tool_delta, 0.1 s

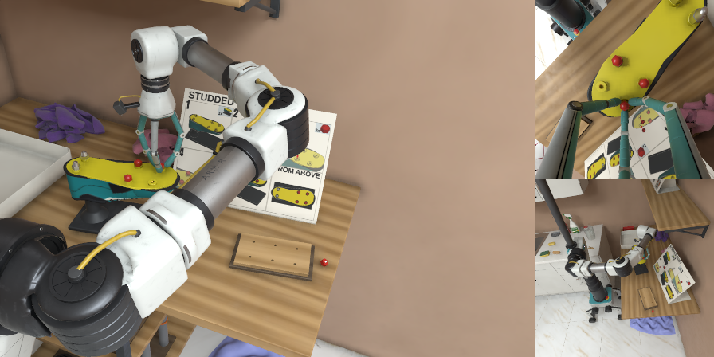R -206 657 911, 0 100 0, -1 0 100, 17, tips 0 -15 200, 13 8 200, -13 7 200. Camera 840, 5 60 80, 100 -8 0

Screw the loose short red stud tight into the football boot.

R500500500500500498484t500507497i491494495m508496496
